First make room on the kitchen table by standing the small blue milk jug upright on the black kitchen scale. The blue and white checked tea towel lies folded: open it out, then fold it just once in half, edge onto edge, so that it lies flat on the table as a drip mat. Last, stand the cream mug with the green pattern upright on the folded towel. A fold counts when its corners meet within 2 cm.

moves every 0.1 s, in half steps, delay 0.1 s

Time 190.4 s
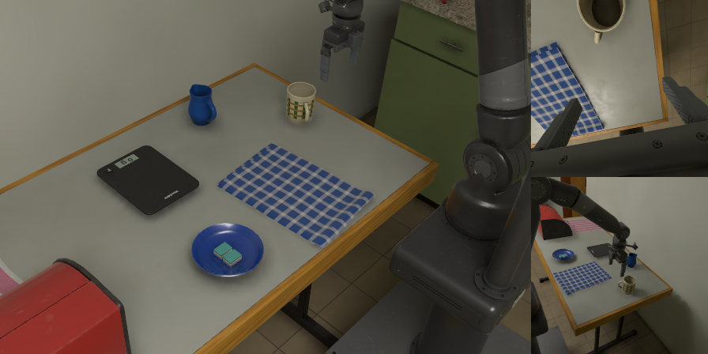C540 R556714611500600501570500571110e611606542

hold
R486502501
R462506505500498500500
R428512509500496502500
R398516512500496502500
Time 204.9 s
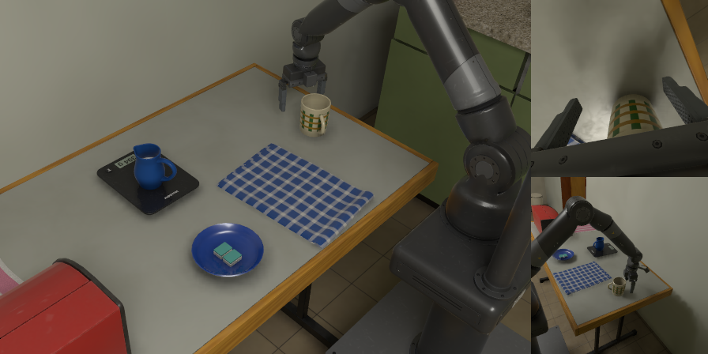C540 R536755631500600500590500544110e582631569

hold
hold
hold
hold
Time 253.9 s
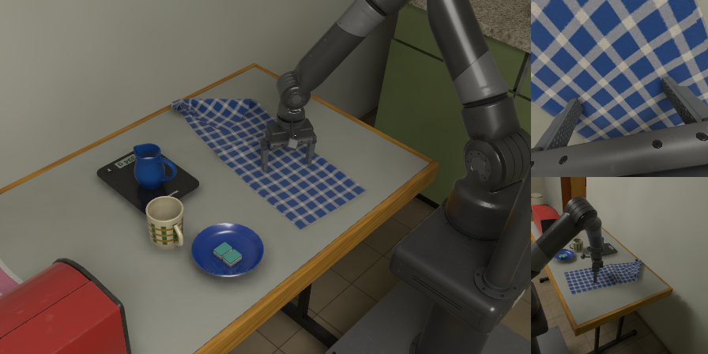C540 R524763571500600500404500473110e591630575

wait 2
R500504500
R500508500
R500510500
R500508500
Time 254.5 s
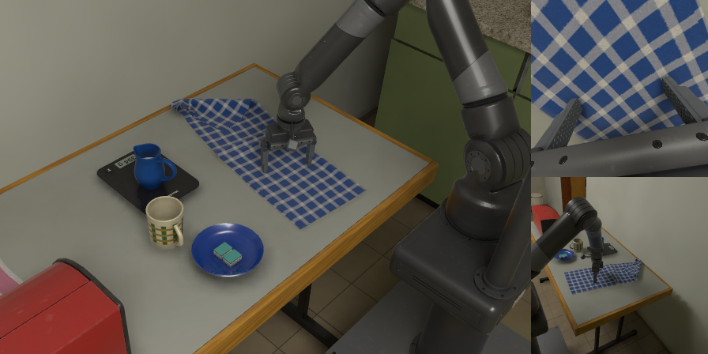C540 R524764571500600500404500473110e591630575

R500510500
R500510500
R500500500
hold
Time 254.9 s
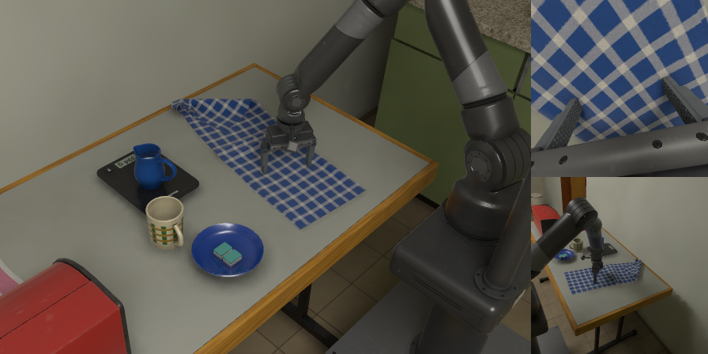C540 R524765571500600500404500473110e591630576

hold
hold
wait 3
R502500489
R503502470498496500500
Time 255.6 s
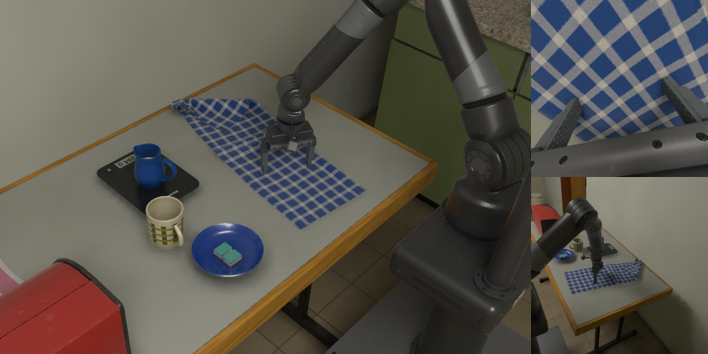C540 R524765571500600500404500473110e590630575

R505502452498492499500
R506502441500490498500
R505504435500490500500
R506502433500488500500
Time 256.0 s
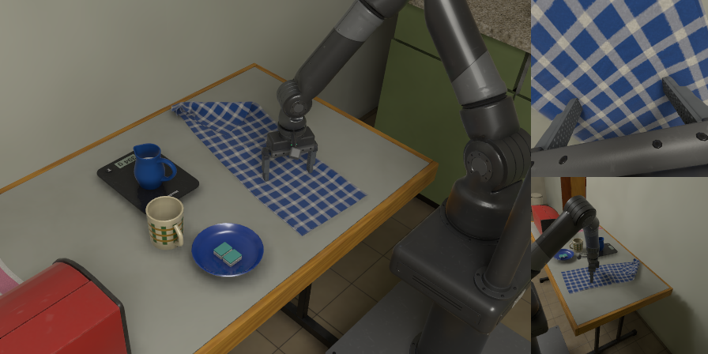C540 R525765561500600500405500468110e588628571

R507502436500488498500
R507504445500490498500
R505504460
hold
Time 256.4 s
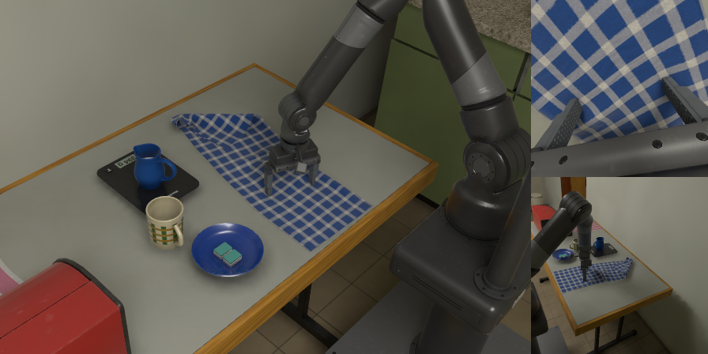C540 R526765549500600500408500461110e585627566

R502502493
hold
hold
hold
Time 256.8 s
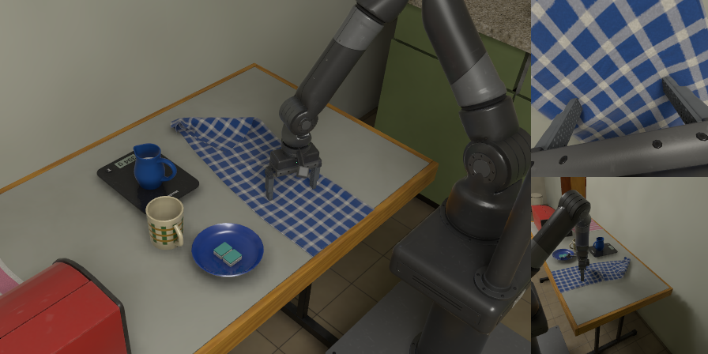C540 R526765548500600500408500461110e585626566

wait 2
R500478500500500500490
R495454505500502498490
R478432526500512498460
R456424548500524500460
R437440569500538500460
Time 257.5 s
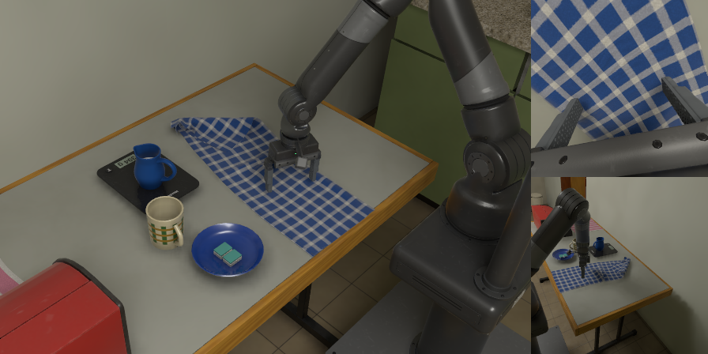C540 R523755551500600500406500466099e591623565

R421466583500546500460
R413486591500550498460
R411488592500552500500
R412490594500552500500
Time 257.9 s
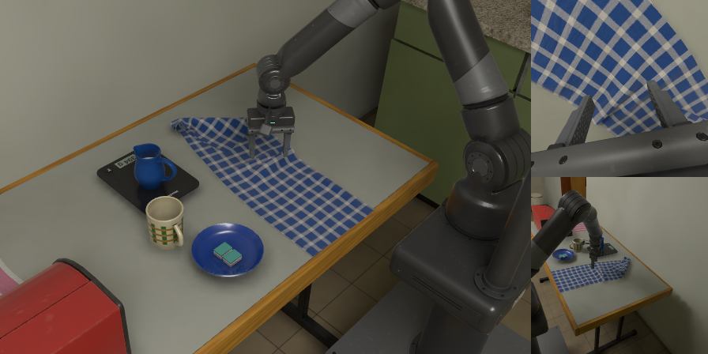C540 R507748568501600499400501498063e585629570

R412488594502552500500
R413490591502550500500
R420490585502546501500
R436492567500538502500
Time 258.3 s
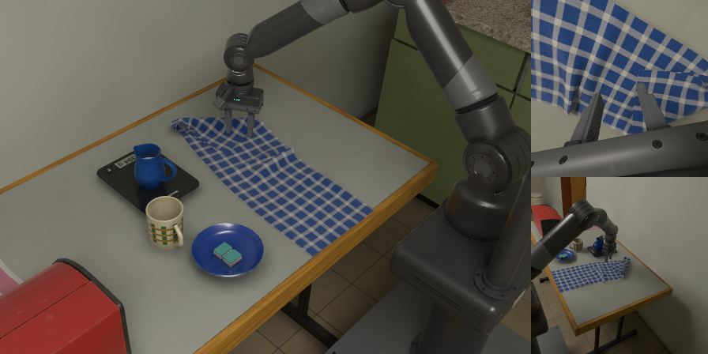C540 R488745587501600499406501535046e574641574

R456494546502526501500
R477496524502514500500
hold
R500498502500500502500
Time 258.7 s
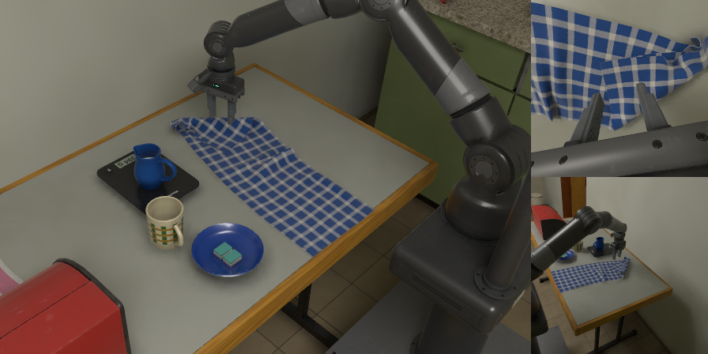C540 R480744595501600500413501550046e570645574

R502500500
R500500500
hold
hold
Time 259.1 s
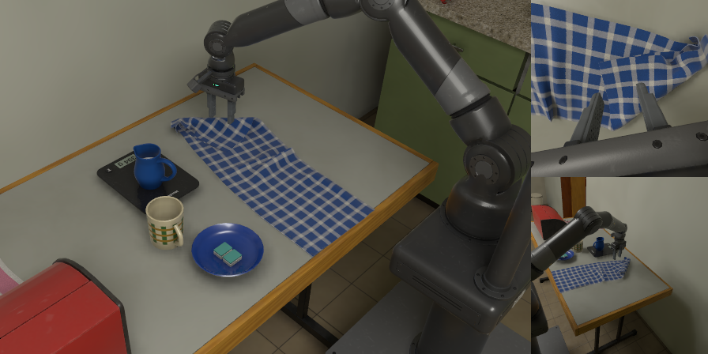C540 R481744595500600500413500549046e570645574

R500516498500502500500
R499532494500504500500
R498546492500506500500
R499548494500508500500
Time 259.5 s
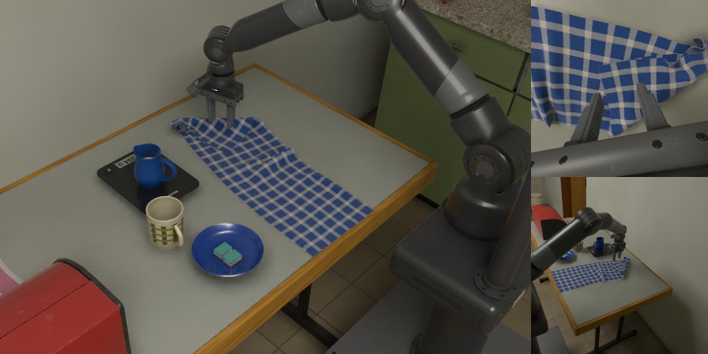C540 R480750594500600500414500552046e568647574

R499550494500508500500
R498548492500508500500
R498546492500506500500e488524509
R499538496500506500500
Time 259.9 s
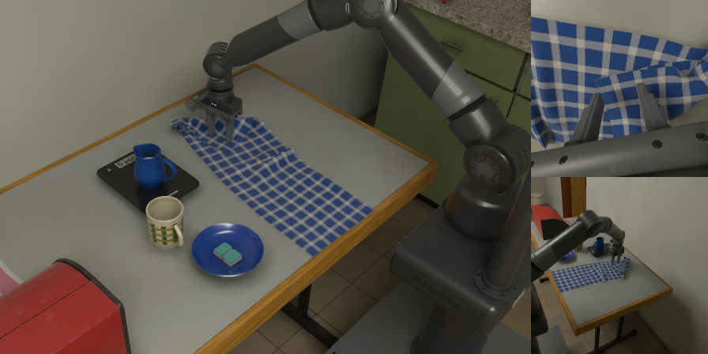C540 R480760593500600500417500556046e565652575

R501522498
hold
hold
hold
hold
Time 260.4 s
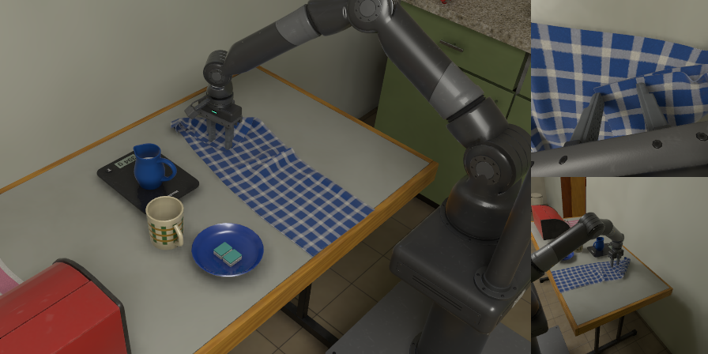C540 R480763593500600500418500558046e565653576

hold
R500502500
R500506500
R500510500
R500510500
R500510500
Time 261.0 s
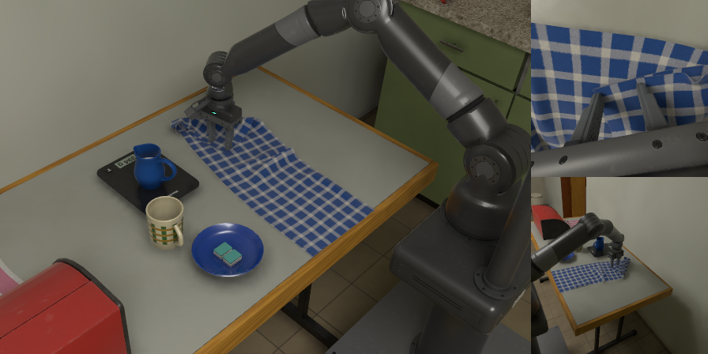C540 R480764593500600500418500558046e564654576

R500500500
hold
R500500500
hold
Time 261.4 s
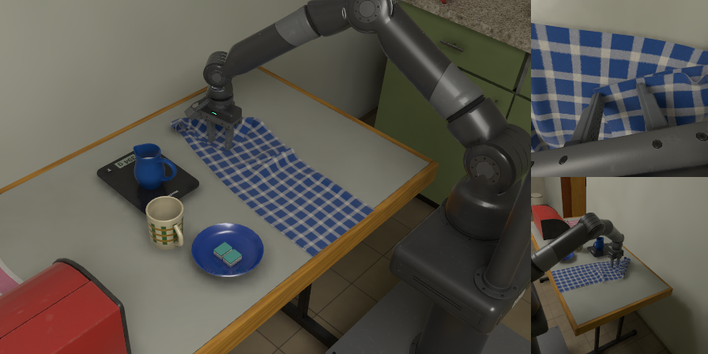C540 R480764593500600500418500558046e564654576

hold
hold
R500500500500500500490
R500502500500500500490
R500502500500500500490
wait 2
R500500500500500500490
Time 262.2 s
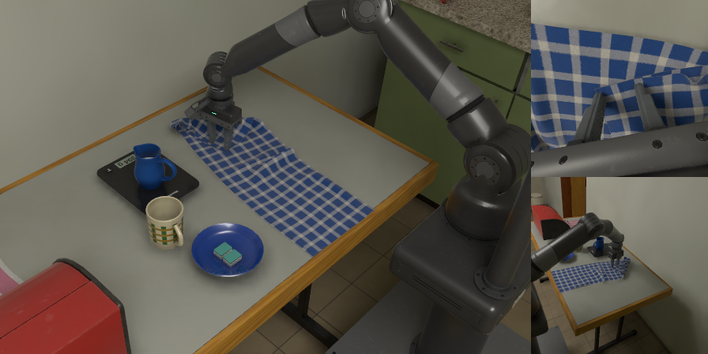C540 R480764593500600500418500558036e564654576

R500502500500500500490
R500502500500500498490
R502502500500500498490
hold
R502500500500500500490
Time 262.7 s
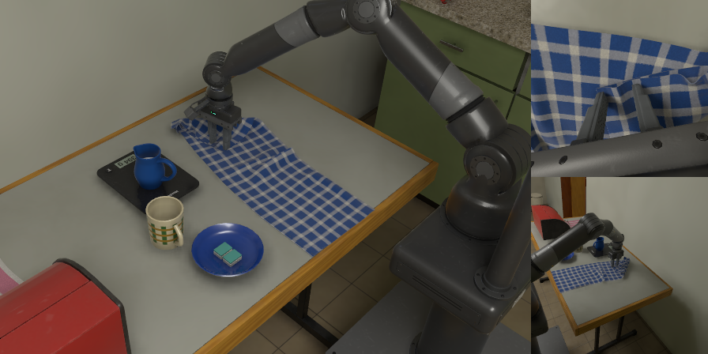C540 R480764593501600500418501558027e564654576

R500502500500500500490
R500502500500500500490
R500502500500500500492
R500500500500500500494
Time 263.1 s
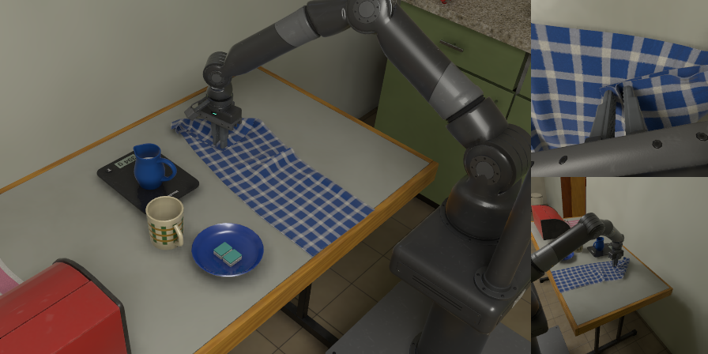C540 R480764593500600500418501558008e564654576

hold
R500502500
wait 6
R500500500
hold
R500502500
hold
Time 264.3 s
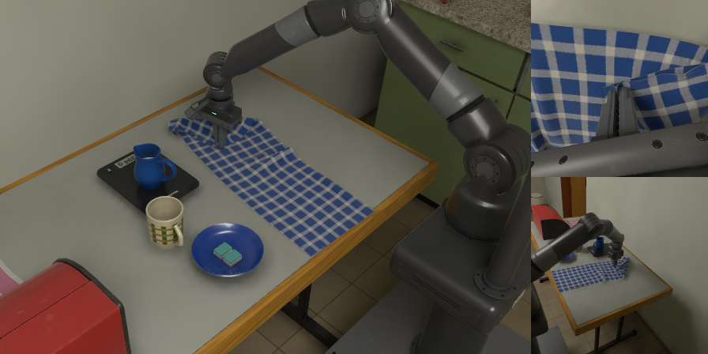C540 R480764593500600500418501558003e564654576

hold
hold
hold
hold
hold
hold
hold
R500500500
hold
R500502500
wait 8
R500500500
hold
R500502500
hold
hold
hold
hold
hold
hold
R496478507500508500500
R492452516498518500500
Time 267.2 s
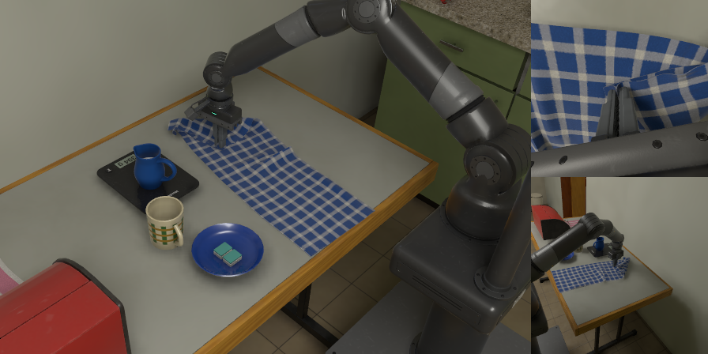C540 R480763593501600500419501559003e564653576

R485422530497534503495
R478408544497548503500
R474406554497560503500
R471420559495566503500
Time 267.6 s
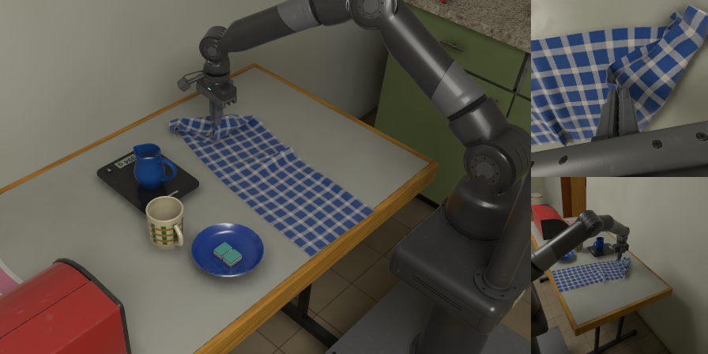C540 R475746601498600497442501581003e566650574

R470440561492570502500
R468462561492570502500
R467482559492570502500
R470498561492570502500
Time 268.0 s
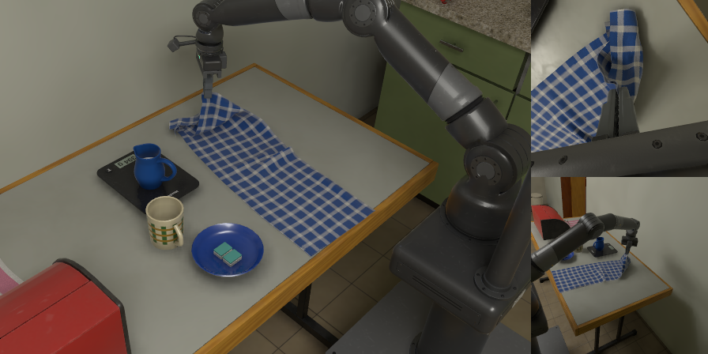C540 R469736614494600494488506599003e561657575

R470516561493568506500
R469532559494568510500
R469554559496568515500
R471572559498564519500
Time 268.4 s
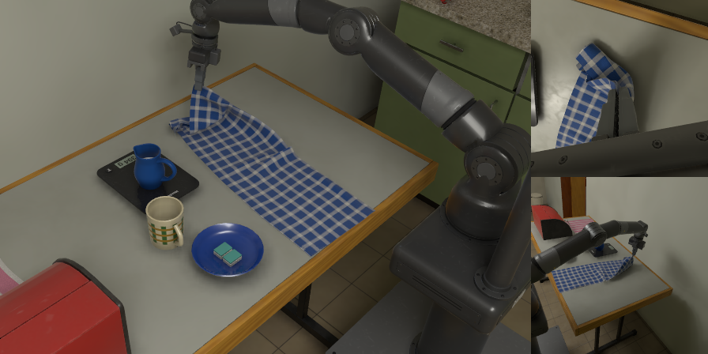C540 R462743626485599494536512592003e557670578

R475580551498556519500
R481580540497546515500
R486568526497532511500
R490550519498520509500
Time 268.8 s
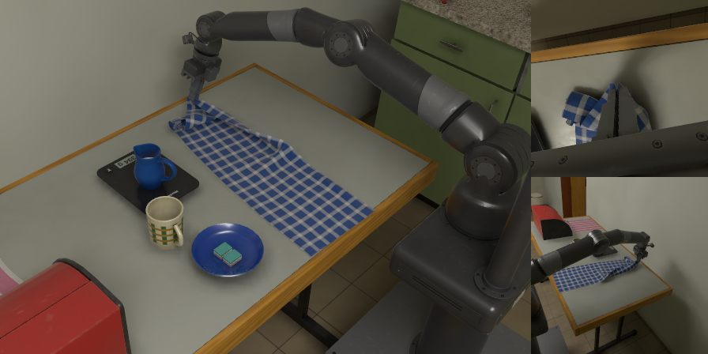C540 R458759635473596499563519575003e556679582

R496526509499510504500
R499510504
hold
hold
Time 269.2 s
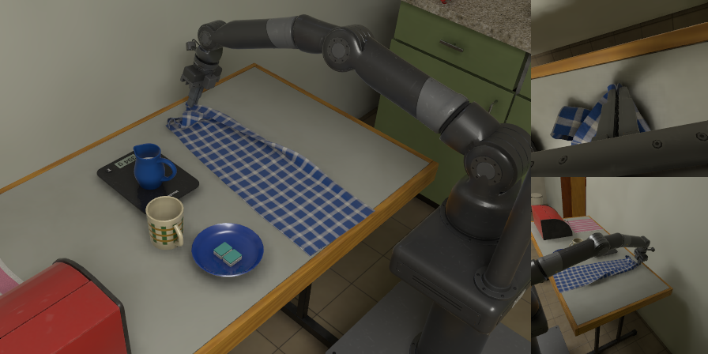C540 R457762636471596499566520572003e556682582

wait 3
R500500500500500500540
R500500500500500500540
R500500500500500500540
R500498500500500500540
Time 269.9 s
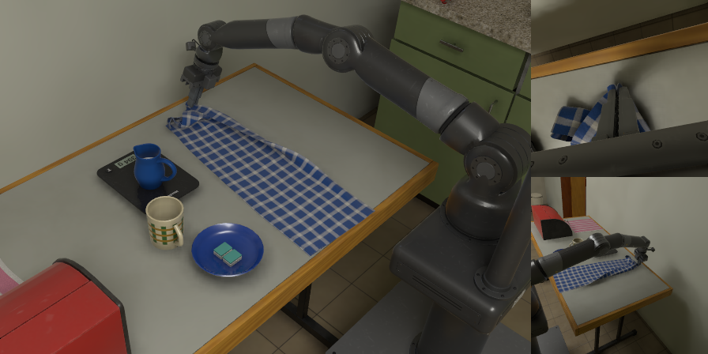C540 R457762636471596499566520573008e556682582

R500498500500500500538
hold
hold
hold
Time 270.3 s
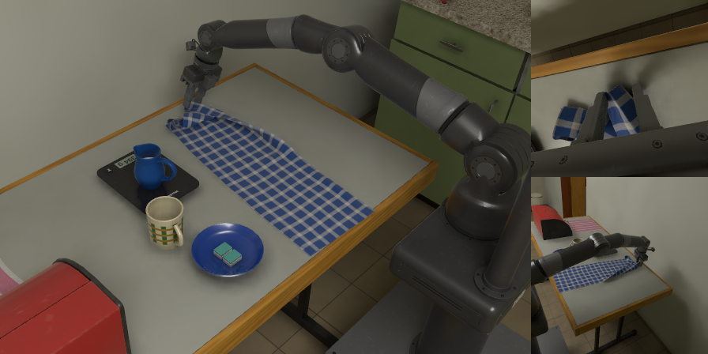C540 R457762636471596499566520573044e556682582

hold
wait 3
R502496500
R506478499
R511454495
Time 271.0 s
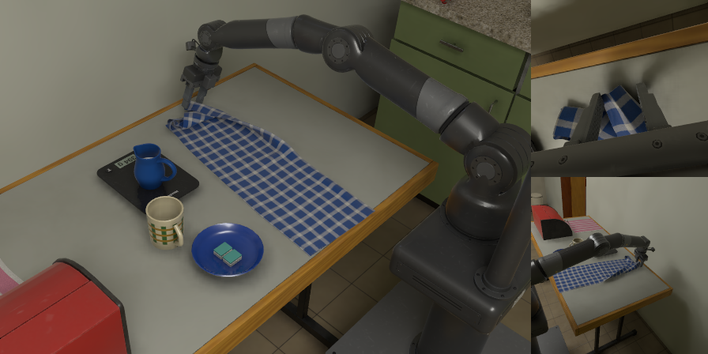C540 R458761636471596499566520573046e556680582

R523428478500500498500
R539416456501500494500
R550430426500500490500e542376469
R556458402499500488500e540384459
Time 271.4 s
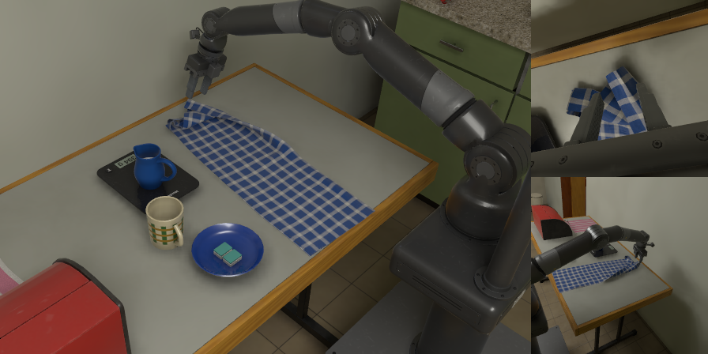C540 R464747630473596500566518572046e563659579

R559478387499500486500e535396448
R560484384501500485500e527408442
R560488384501500485500
R559488387501500485500
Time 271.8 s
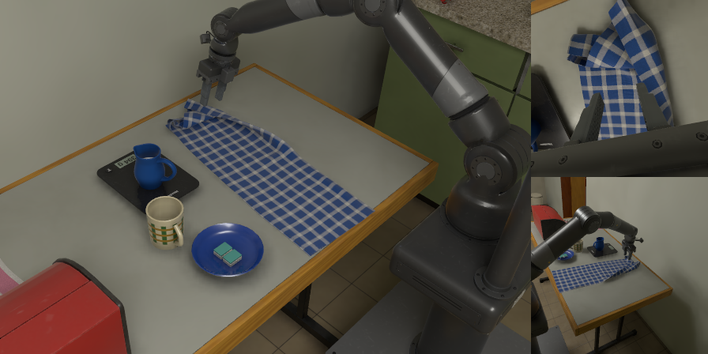C540 R476742607482598500568512572046e570639567

R558490385499500486500
R558490385499500486500
R558490385499500486500
R558490385501500485500
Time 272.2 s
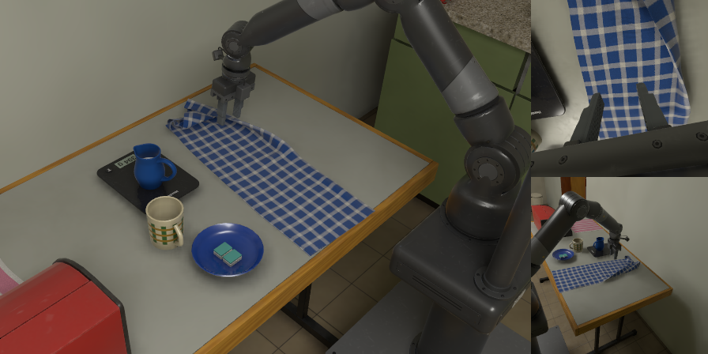C540 R488740584491600500569506572046e575627554

R561492388499500488500
R563496388500500490500
R566502391
R569506393499500496500
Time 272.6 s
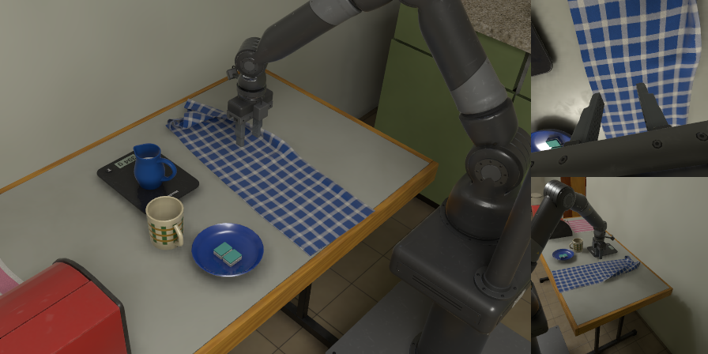C540 R502739560499600501569500572046e581617542

R571508396
R571508394
R571508394
R571510396
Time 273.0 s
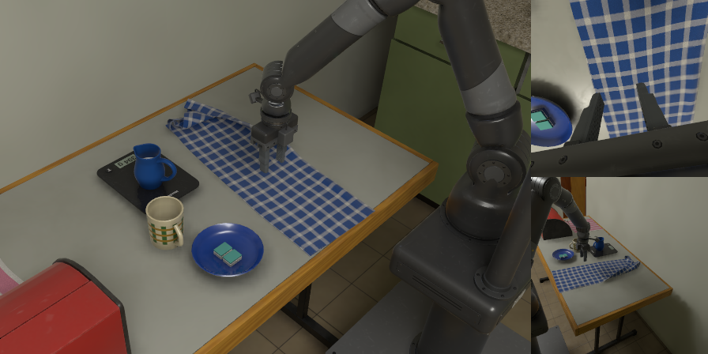C540 R517741539499600500569500572046e589611531

R571510396
R571510396
R568510399
R564508406
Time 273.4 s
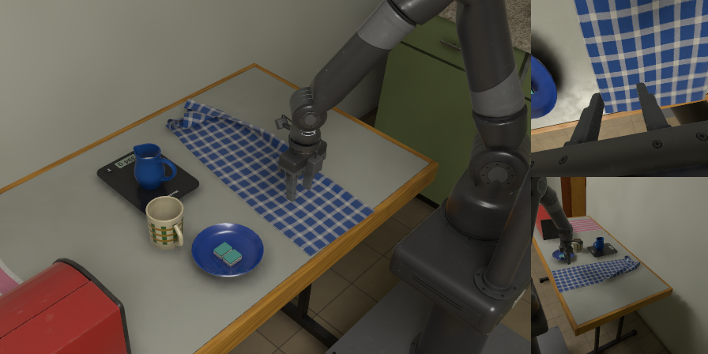C540 R532743517499600500569500572046e597606522

R552506426
R537504448
R518504473500500498500
hold
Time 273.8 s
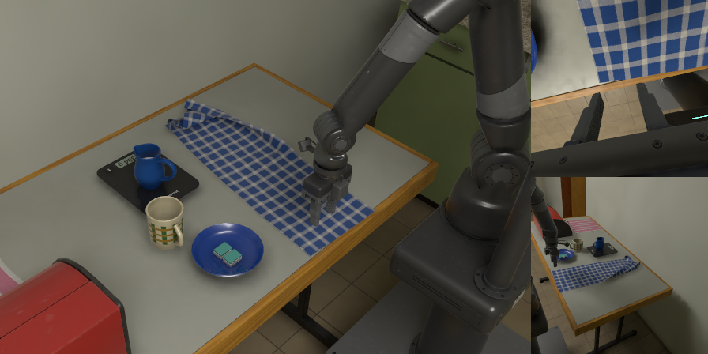C540 R541744503500600500569500572046e600605517

R500500500
hold
R500502500500500500496
R498516500500502500500
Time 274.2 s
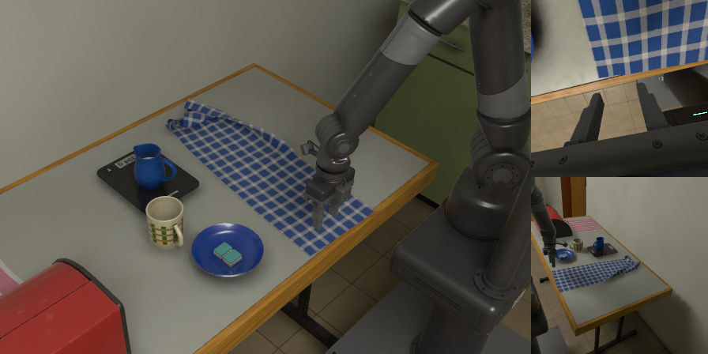C540 R542744503500600500569500572046e600605517

R495532503500504500500
R493544504500506500500
R493546504500506500500
R493548504500506500500
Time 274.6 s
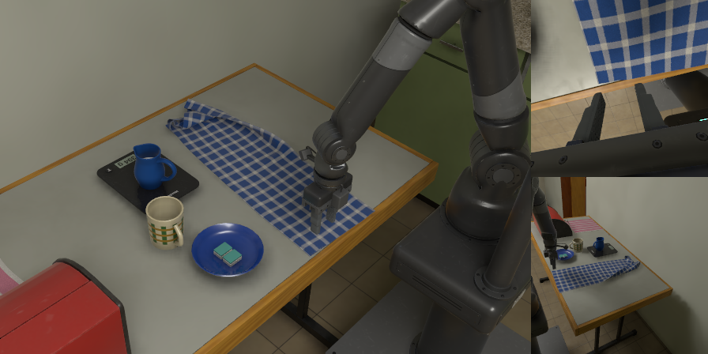C540 R540751503500600500572500570042e591608518

R491548506500506500500
R493546504500506502500e451524504
R495538503500506502500
R496522501
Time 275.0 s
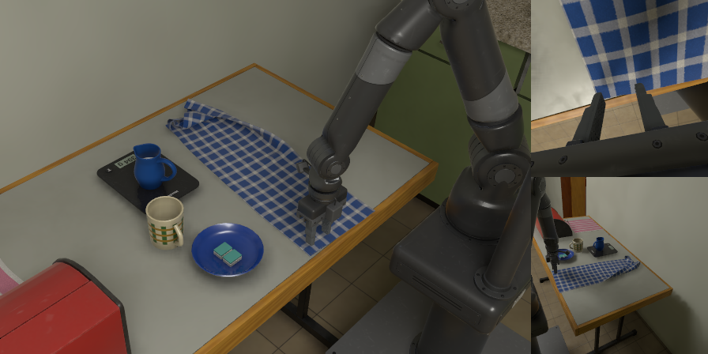C540 R539761504500600500575500567042e581613518

hold
hold
hold
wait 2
R500504500
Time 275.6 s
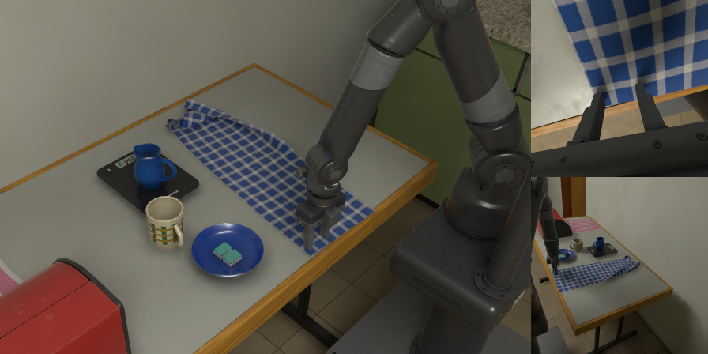C540 R538763504500600500575500566042e580614518

R500508500
R500510500
R500510500
R500510500
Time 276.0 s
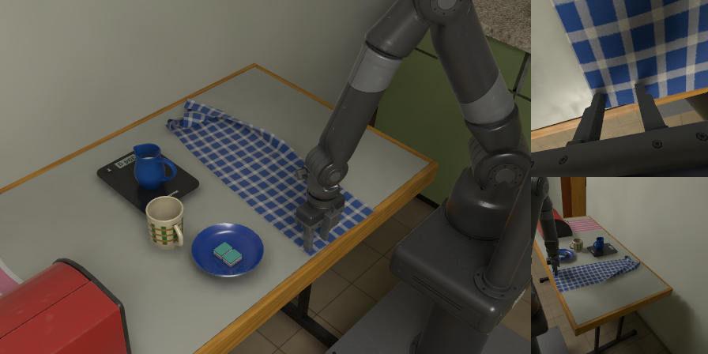C540 R538765504500600500575500566042e579615518

R500500500
hold
hold
hold
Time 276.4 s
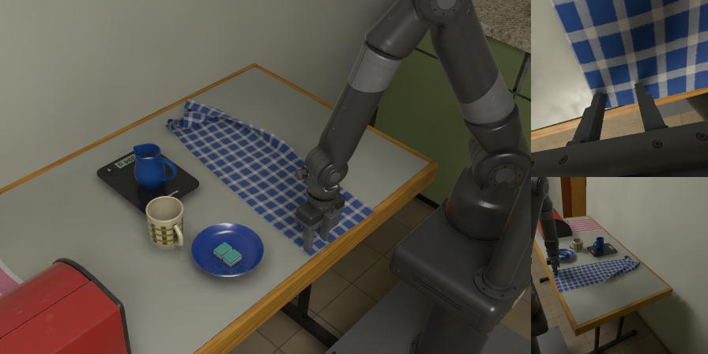C540 R538764504500600500575500566042e579615518

hold
hold
R500500500500500500490
R500500500500500500490
R500500500500500500490
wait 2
R500502500
R500502500500500500490
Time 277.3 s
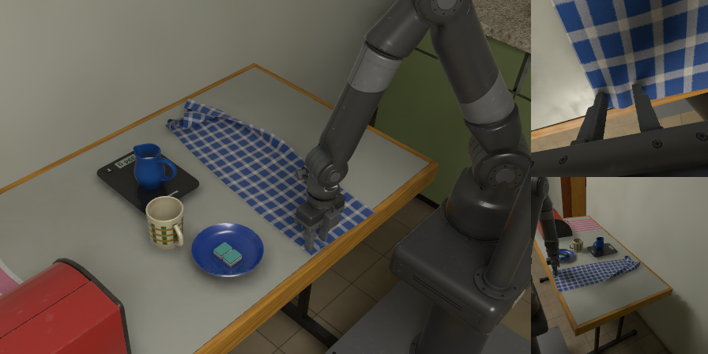C540 R538765504500600500575500566032e579615518

R500500500500500500490
R500500502500500500490
R502502501500500500490
R502502500500500500490
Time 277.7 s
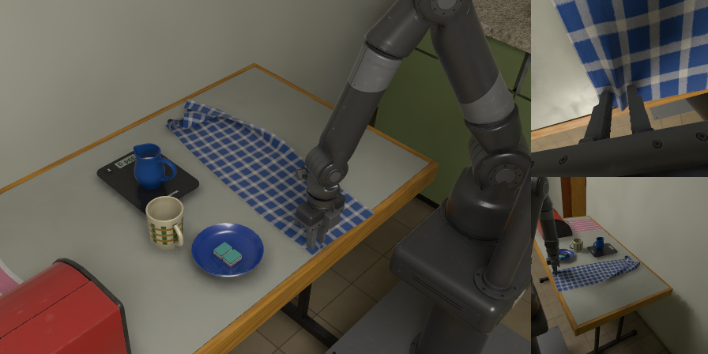C540 R538765504499600500575500566018e579615518

R500500500500500498491
R500502500500500498494
hold
R500500498500500500495
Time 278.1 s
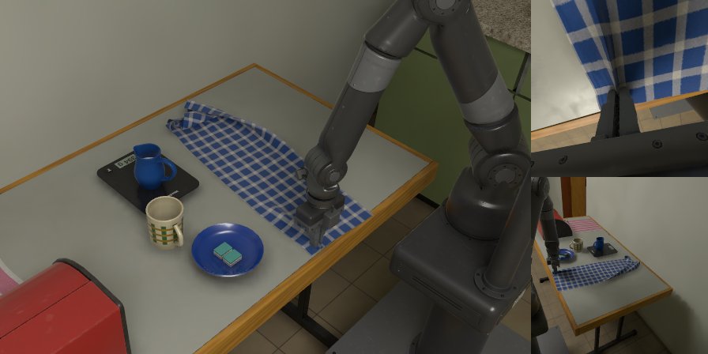C540 R539765504500600500575500566004e579615518

hold
hold
R500502500
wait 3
R500500500
hold
hold
R506480509500500502500
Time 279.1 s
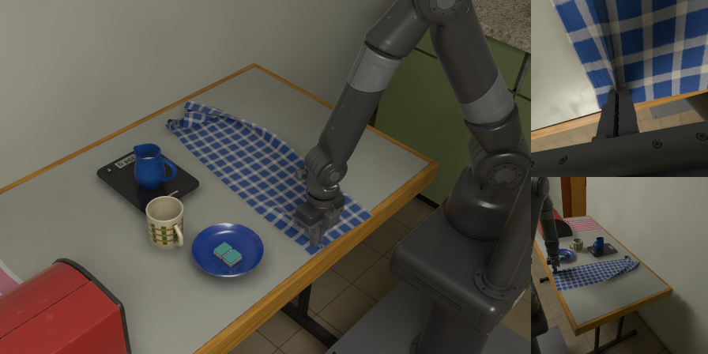C540 R538764504500600500575500566003e579615518

R513458519499500502500
R521434534497500505500
R530418546495500505500
R538412555495498505500
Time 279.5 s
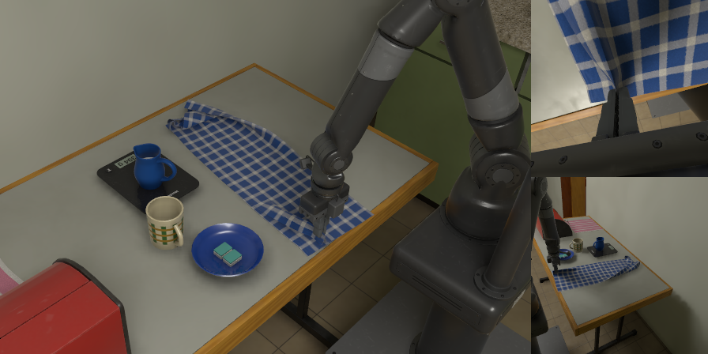C540 R541755509498600498575503566003e595607522

R546416561495498505500
R553424565493498504500
R560432568491498504500
R565444571490498500500
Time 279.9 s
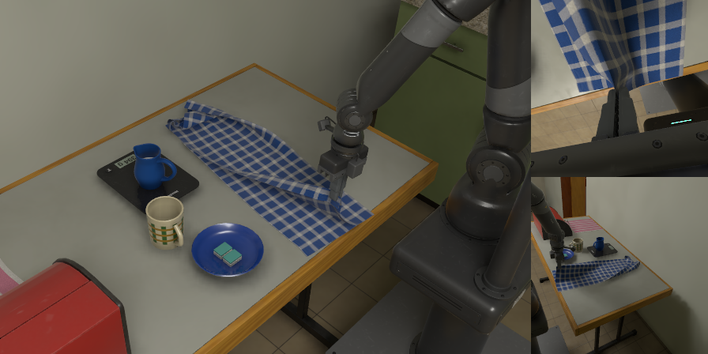C540 R551737522494600494574509566003e621601518

R571456573487498497500
R576470576484496494500
R579486578482496494500
R581504577480498495500
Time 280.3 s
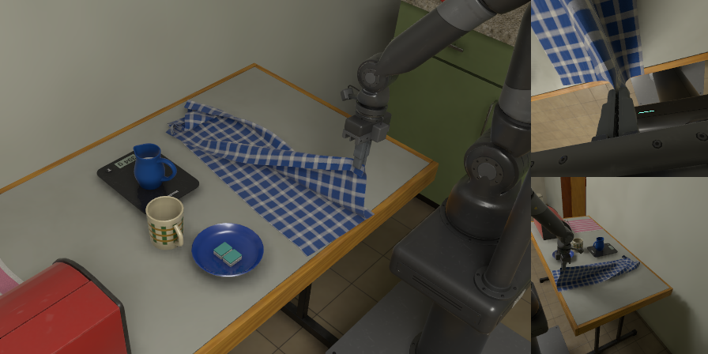C540 R566729538495599483573515567003e631600513

R582518575479498497500
R581534571478498501500
R580546565479498505500
R576560558481498507500
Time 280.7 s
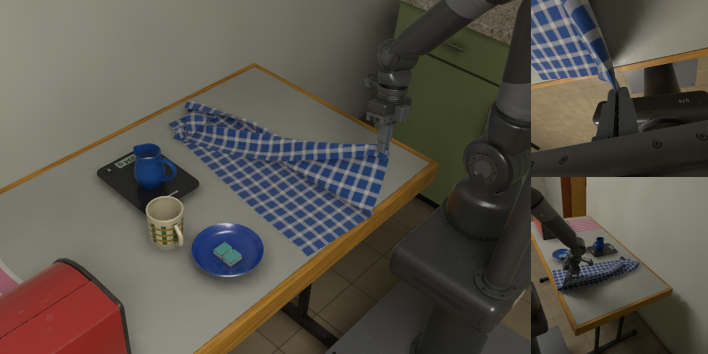C540 R583734553495595468572525564003e625601525

R570570551486498510500
R562576545488500511500
R557578538493500512500
R546570528498500511500
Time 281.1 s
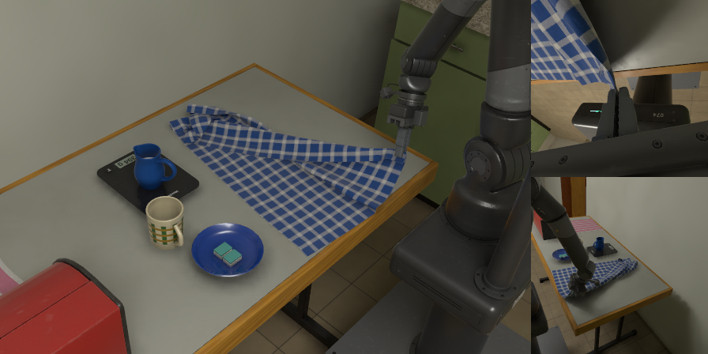C540 R597748564488590458570537561003e618606548

R533560519500502508500
R526550514501502506500
R519540512501500506500
R512522505501500504500
